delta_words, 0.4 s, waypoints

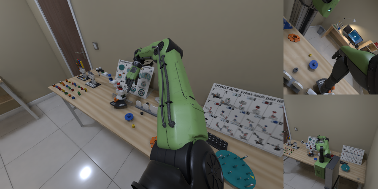R -67 362 544, -19 98 2, -42 -6 -91, 70, tips 15 -12 123, 15 101 125, 6 43 74, -10 40 66. Base. Head -55 38. Camera 593, 0 62 79, 100 0 0

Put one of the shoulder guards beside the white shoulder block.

R right 9 down 25 away 7 tipaway 1 cw 1 tipleft 2 close 17t500516501i500490500m500500500r500500500 E501500
